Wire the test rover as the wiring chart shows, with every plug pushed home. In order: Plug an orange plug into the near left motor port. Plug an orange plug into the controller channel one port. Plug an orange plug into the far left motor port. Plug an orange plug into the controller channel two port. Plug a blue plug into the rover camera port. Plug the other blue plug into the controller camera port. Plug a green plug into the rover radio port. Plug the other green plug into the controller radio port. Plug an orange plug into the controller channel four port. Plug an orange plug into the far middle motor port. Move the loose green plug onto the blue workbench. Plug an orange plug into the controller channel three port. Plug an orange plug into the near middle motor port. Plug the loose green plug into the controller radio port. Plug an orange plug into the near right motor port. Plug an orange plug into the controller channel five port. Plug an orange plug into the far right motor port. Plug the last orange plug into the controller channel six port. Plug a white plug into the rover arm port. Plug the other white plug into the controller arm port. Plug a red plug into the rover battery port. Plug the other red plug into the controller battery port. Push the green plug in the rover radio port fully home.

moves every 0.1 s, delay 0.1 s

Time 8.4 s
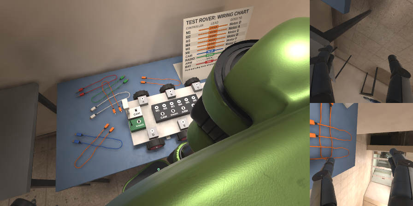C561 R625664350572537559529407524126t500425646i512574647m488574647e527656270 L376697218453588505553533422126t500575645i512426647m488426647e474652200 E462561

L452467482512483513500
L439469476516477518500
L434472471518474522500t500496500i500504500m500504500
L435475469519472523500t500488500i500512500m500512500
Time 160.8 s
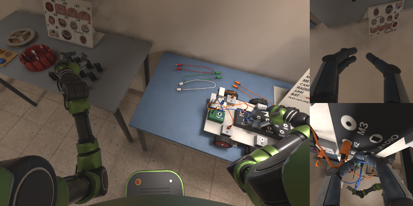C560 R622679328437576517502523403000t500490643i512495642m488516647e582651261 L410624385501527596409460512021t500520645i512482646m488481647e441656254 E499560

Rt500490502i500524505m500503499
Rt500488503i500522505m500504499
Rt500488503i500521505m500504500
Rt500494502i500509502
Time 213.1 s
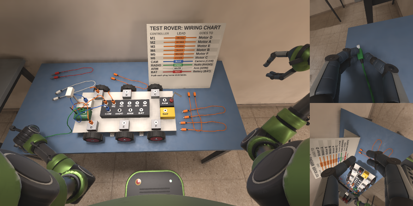C560 R622621360476589538541545421025t500478645i512520647m488520646e596639283 L315708307426565481503532595010t500514646i512487647m488487647e428655254 E499560

Lt500501500i500505500m500501500
Lt500501500i500505500
Li500505500
Lt500493498i500503499m500506498
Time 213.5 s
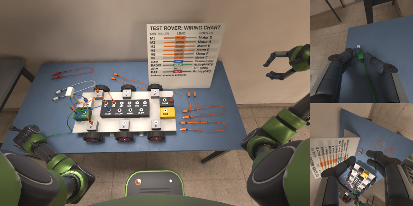C560 R622621360476589538541545421025t500478645i512520647m488520646e596639283 L315708307426565481503532595008t500515646i512492647m488487647e428655254 E499560

Lt500483492i500510494m500514494
Lt500479490i500513493m500518493
Lt500482491m500518492
Lt500481490m500521490
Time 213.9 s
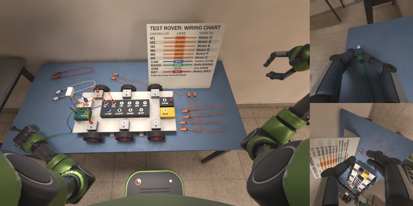C560 R622621360476589538541545421025t500478645i512520647m488520646e596639283 L315707307426564480502532595000t500510644i512498644m488488647e427655254 E499560

L500500499t500479489i500509496m500524488
L500497499t500477487i500509496m500526487
L500492499t500485492i500506497m500523489
L500486499t500490496i500502499m500519492
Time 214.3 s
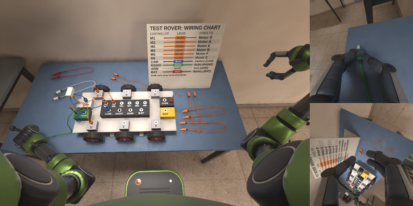C560 R622621360476589538541545421025t500478645i512520647m488520646e596639283 L315707307426565481503532595000t500508643i512501642m488487648e428655254 E499560

L501481499t500495498i500499500m500516493
L500478499t500494498
L500479499
L500485499
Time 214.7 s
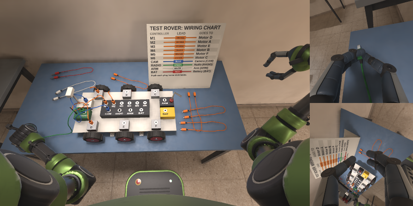C560 R622621360476589538541545421025t500478645i512520647m488520646e596639283 L316701307426565481503531595000t500510644i512500643m488487648e428655254 E499560

L500492499
hold
hold
hold
L507489501501501502500
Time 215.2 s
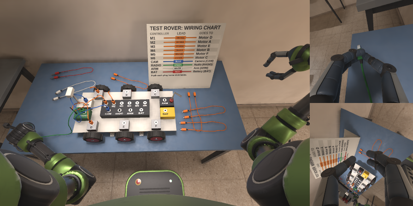C560 R622621360476589538541545421025t500478645i512520647m488520646e596639283 L316699307426565481503531595000t500510644i512500643m488487648e428655254 E499560

L515478504500504505500
L525466507496511510500
L530460509491517516500
L533462511485523519500t500491497i500501500m500517493
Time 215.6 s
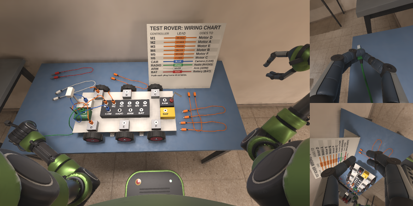C560 R622621360476589538541545421025t500478645i512520647m488520646e596639283 L321692309421559484507533594000t500510644i512500643m488487648e432656251 E499560

L532467512480525521500t500489495i500503499m500519491
L529474513476526520500t500486494i500505498m500521490
L526479513474526520500t500484492i500507496m500523488
L524482514473526519500t500490496i500502499m500519491
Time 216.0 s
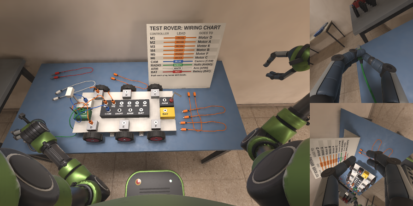C560 R622621360476589538541545421025t500478645i512520647m488520646e596639283 L330681313408538498521556580000t500509644i512501642m488487648e442657245 E499560

L522482515472526520500t500494498i500499501m500517493
L520479517472526520500
L518475520473526521500
L518468525476526522500m500516493
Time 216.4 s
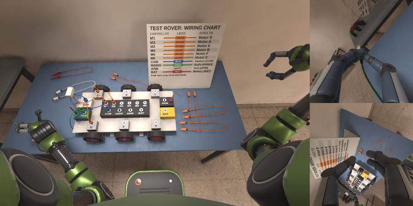C560 R622621360476589538541545421025t500478645i512520647m488520646e596639283 L338673319403517520524585547000t500510645i512500643m488488647e448657239 E499560

L519462532478527523500
L524453539483527524500
L530448544487526523500
L537445544493525520500
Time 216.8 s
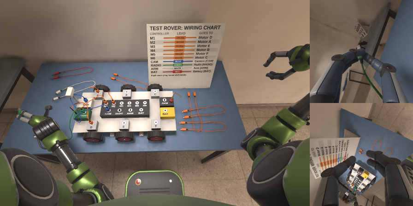C560 R622621360476589538541545421025t500478645i512520647m488520646e596639283 L346659332411499546511597522000t500510645i512500643m488488647e449657238 E499560

L543446543497524517500
L550450541500524513500t500490495i500502498m500518491
L557455540501524509500t500487494i500504497m500520490
L564464538500524506500t500485492i500506497m500522489
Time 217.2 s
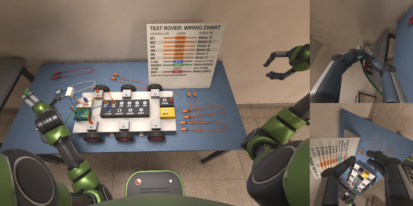C560 R622621360476589538541545421025t500478645i512520647m488520646e596639283 L362642346427487568500598518000t500510644i512501642m488488647e448657237 E499560

L568474536499524503500t500482491i500507497m500524488
L572488534496524501500t500480490i500508496m500526487
L574500532494525500500t500480489i500508495m500527485
L575514525489525501500t500479489i500508495m500528485
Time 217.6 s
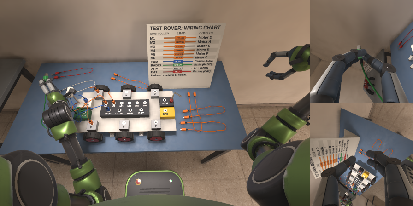C560 R622621360476589538541545421025t500478645i512520647m488520646e596639283 L385636358448488584502599515000t500509644i512503641m488488647e447656235 E499560

L574525518484525503500
L567538508477524506500
L558548499472523511500
L544552489469521516500
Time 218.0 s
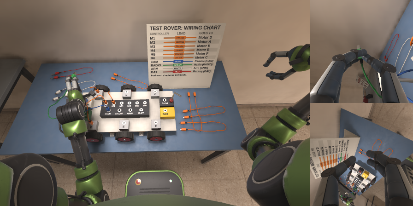C560 R622621360476589538541545421025t500478645i512520647m488520646e596639283 L406644363469502595499600497000t500509644i512504641m488488647e447656234 E499560

L533549482468519520500
L522541478470518523500
L516533475471517525500
L510524474473518527500
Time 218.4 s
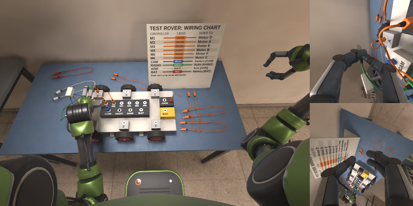C560 R622621360476589538541545421025t500478645i512520647m488520646e596639283 L417660358486530594473591467000t500509644i512504641m488488647e446656231 E499560

L507517473475518529500
L505508474478520530500
L505502475480521531500t500477487m500524489
L505496476482523531500
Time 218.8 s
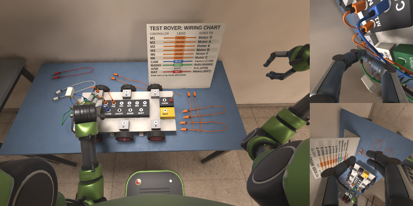C560 R622621360476589538541545421025t500478645i512520647m488520646e596639283 L420666348492553584435561455000t500509644i512504641m488488647e445656229 E499560

L506492478484524531500t500479489i500506497m500523490
L507488480486525530500t500481490i500505498m500523490
L508486482487526530500t500487494i500501500m500518492
L511485486489527530500t500492497i500498501m500515494
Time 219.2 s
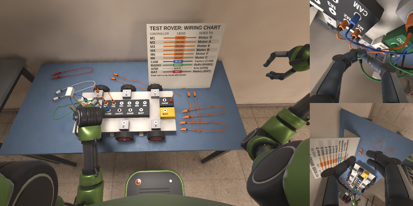C560 R622621360476589538541545421025t500478645i512520647m488520646e596639283 L422664342494564577411531467000t500508643i512503642m488486648e444655226 E499560

L514486489490529529500
L519489493492531528500
L525493496493533526500
L535501498494534523500
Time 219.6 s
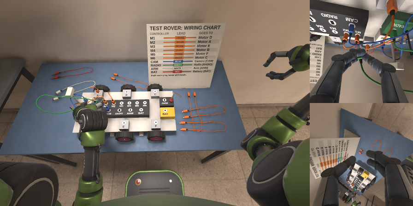C560 R622621360476589538541545421025t500478645i512520647m488520646e596639283 L428660339497571570400494501000t500509644i512501643m488486648e441654220 E499560

L544509500494534519500
L547521502495529512500
L542528504496521505500t500488494i500502499m500517493
L531530504497512500500t500485493i500504498m500519492
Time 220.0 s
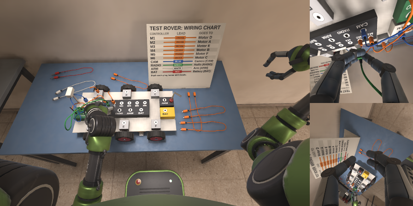C560 R622621360476589538541545421025t500478645i512520647m488520646e596639283 L443665340507575565409478534000t500509644i512501643m488486648e437653217 E499560

L520527503497506499500t500483491i500506497m500521491
L510520502t500485492i500504498m500520491
L505514501t500491496i500500501m500516494
L501507500499500499500t500492497i500499501m500515494
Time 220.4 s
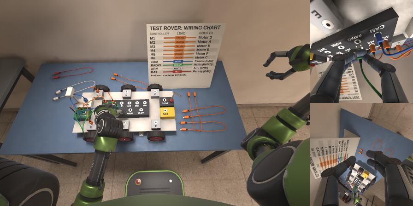C560 R622621360476589538541545421025t500478645i512520647m488520646e596639283 L448672341510577563410480540000t500508643i512502642m488486648e436653218 E499560

L500504499
Lt500491496
hold
hold
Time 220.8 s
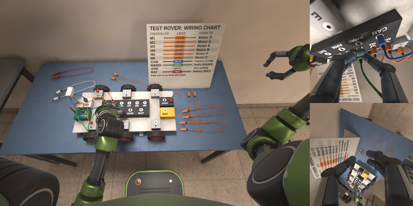C560 R622621360476589538541545421025t500478645i512520647m488520646e596639283 L449673341511578562410481540000t500509644i512501643m488486648e436653218 E499560

hold
hold
hold
hold
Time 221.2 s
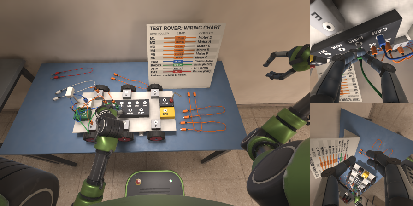C560 R622621360476589538541545421025t500478645i512520647m488520646e596639283 L449673341511578562410481540000t500509644i512501643m488486648e436653218 E499560

L499500500501501498500
L499501501502503497500
L499502502502503497500
L499503501501503497500
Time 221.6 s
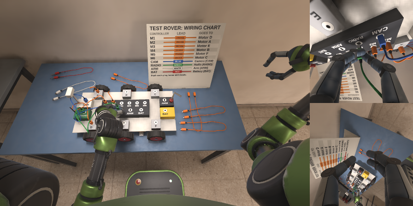C560 R622621360476589538541545421025t500478645i512520647m488520646e596639283 L449674341514576563411482541000t500509644i512501643m488486648e437653217 E499560

L499505501
L499507500
L499508500
L499508500
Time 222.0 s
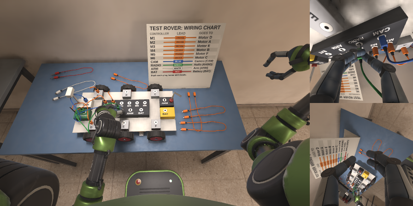C560 R622621360476589538541545421025t500478645i512520647m488520646e596639283 L449676342516576563411484543000t500509644i512501643m488486648e437653216 E499560

L499508500
L499508500t500488494i500502499m500517493
L499509500t500486493i500504498m500519492
L499508499t500483491i500506497m500521490
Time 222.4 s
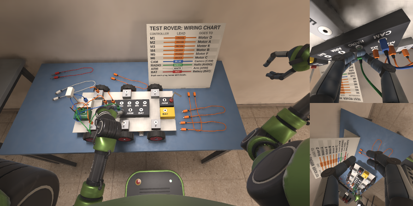C560 R622621360476589539541545421025t500478645i512520647m488520646e596639283 L449678343516576563411484543000t500508644i512502642m488486648e437653217 E499560

L499509499500500500500t500482490i500507496m500523489
L499509499t500480488i500508495m500525488
Lt500479488i500509495m500526488
hold
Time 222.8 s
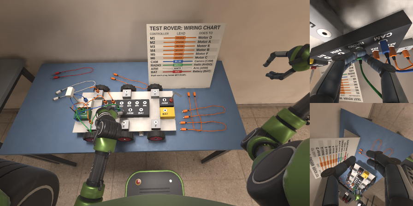C560 R622621360476589539541545421025t500478645i512520647m488520646e596639284 L449679343516575564411483543000t500507643i512503642m488486648e437653216 E499560

Lm500527487
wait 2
L499501499
L500498499t500484492i500506497m500521492
L500497499t500495498i500502499m500507498
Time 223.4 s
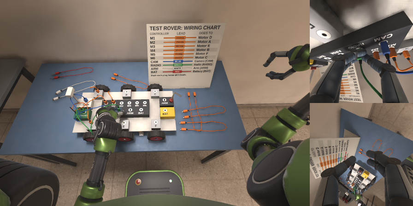C560 R622621360476589539541545421025t500478645i512520647m488520646e596639283 L449679342516576563411483543000t500507643i512503642m488486648e437652216 E499560

Lt500501500i500499500m500499500
Lt500502500i500498500m500498500
Lt500503499i500497500m500497499
Lt500503499i500496500m500497499
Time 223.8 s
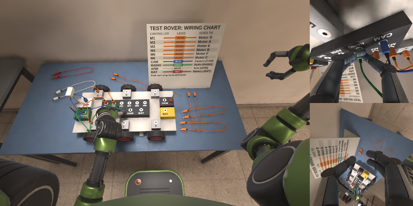C560 R622621360476589538541545421025t500478645i512520647m488520646e596639283 L449678342516576563411484543001t500510643i512501642m488483648e437653216 E499560

Lt500507501i500485503m500496499
Lt500507502i500483504m500498499
Lt500506502i500480505
Li500480506m500501499
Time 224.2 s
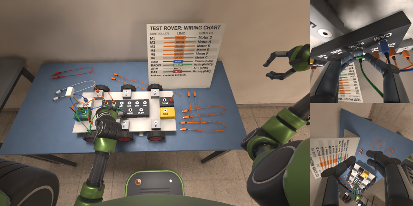C560 R622621360476589539541545421025t500478645i512520647m488520646e596639283 L449678342516576563411483543014t500516644i512491643m488480647e437653216 E499560

R499498499 L499499499t500502501i500493503
R500488495500501500500 L499496498i500499501
R503480488500503501500 L498491496i500503500
R509489471498510503500 L497481493t500501500
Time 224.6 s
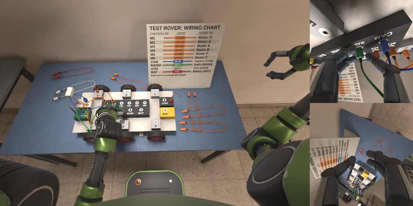C560 R622619359476589539541545421025t500478645i512520647m488520646e597638283 L449677342516576563411484543021t500519645i512480647m488481647e437652216 E499560

R516508454497516505500 L498471493t500505500i500497499m500496500
R521531440496521506500 L505461502500503502500t500513500i500488499m500487500
R523544434496521506500 L515459512498507505500t500514500i500486500m500486500
R523549434497519505500 L532476517496514510500
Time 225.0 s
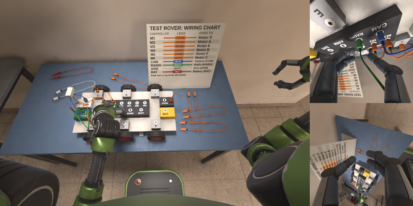C560 R629625343479589540521544413025t500478645i512520647m488520646e593644272 L450667342516576562412482545040t500529646i512472646m488472647e437653219 E499560

R522548437497514504500 L545498515495519514500
R518541447498510503500 L547514511495518513500
R514531458 L541517507497513509500
R508519474 L526511504499507504500
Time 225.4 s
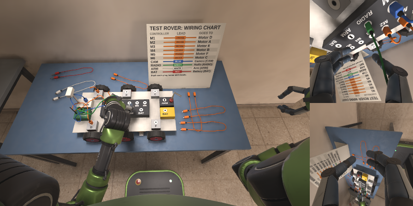C560 R635639325480589541508543410025t500478645i512520647m488520646e585650260 L464668346516582555425473561050t500534645i512467647m488467647e437656229 E499560

R504509486499501500500
hold
L500500499500501500500
hold
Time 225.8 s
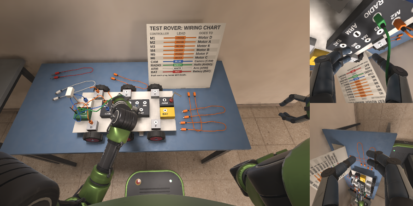C560 R636641322480589541507543410025t500478645i512520647m488520646e584651258 L468669347517582555427473563050t500534645i512467647m488467647e437656231 E499560

hold
hold
B503497500
B511488499
B521475499
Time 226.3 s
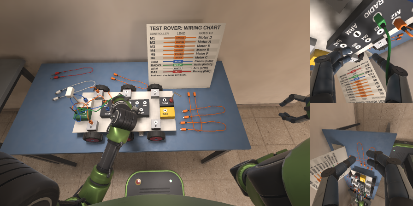C560 R637641322481589541507543410025t500478645i512520647m488520646e586651260 L468669347517582555428473563050t500534645i512467647m488467647e439656232 E499560

B529464499
B533460499
B532462498
B525470498
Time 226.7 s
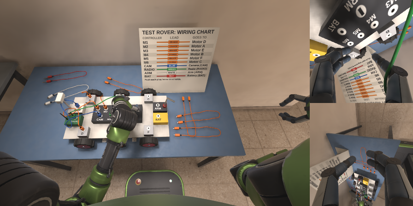C560 R637641322481589541507542410025t500478645i512520647m488520646e585651259 L468670347517582555428473563050t500534645i512467647m488467647e438656231 E499560

B514483499
hold
hold
hold
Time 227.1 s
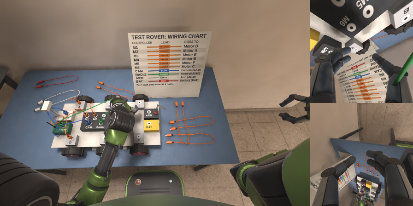C560 R636641321480589540507542410025t500478645i512520647m488520646e583651257 L466670345519581555426474563050t500534645i512467647m488467647e436655226 E498560

hold
hold
hold
hold
